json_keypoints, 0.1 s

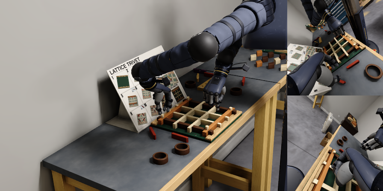R 218 156 96, 0 0 -100, 33 94 0, 0, tips 21 44 80, 17 46 124, 6 43 74, -10 41 66, -23 39 60. L 414 308 142, 0 0 -100, 37 93 0, 23, tips 15 -28 124, 24 -66 126, 6 -66 126, -10 -40 66, -21 -39 59. Base. Camera -2 1783 866, 29 -87 -39, -95 -29 -6
{"right": {"points": [218.8, 156.2, 215.9, 215.1, 146.5, 95.9, 221.8, 165.3, 95.8], "thumb": [21.0, 43.7, 80.3], "index": [17.5, 46.1, 124.0], "middle": [6.2, 43.5, 74.2], "ring": [-9.9, 40.6, 66.3], "little": [-22.5, 38.8, 59.7]}, "left": {"points": [413.7, 308.0, 262.2, 421.6, 328.2, 142.2, 405.5, 287.8, 142.2], "thumb": [14.6, -27.5, 123.9], "index": [24.1, -66.1, 125.6], "middle": [6.1, -65.9, 125.6], "ring": [-9.8, -40.3, 65.9], "little": [-21.4, -39.4, 59.0]}, "base": [0.0, 0.0, 0.000]}

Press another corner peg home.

{"right": {"points": [232.7, 193.8, 215.7, 229.3, 184.1, 95.8, 235.7, 203.1, 95.7], "thumb": [21.0, 43.7, 79.9], "index": [17.0, 47.6, 124.7], "ring": [-9.9, 40.6, 66.2], "little": [-21.7, 38.8, 60.5]}, "left": {"points": [413.6, 307.9, 262.0, 421.6, 328.2, 142.0, 405.4, 287.6, 142.1], "thumb": [14.7, -27.4, 123.9], "index": [24.1, -66.4, 125.6], "middle": [6.0, -66.6, 125.6], "ring": [-9.9, -41.1, 66.1], "little": [-21.3, -39.4, 58.4]}, "base": [0.1, 0.0, 0.000]}
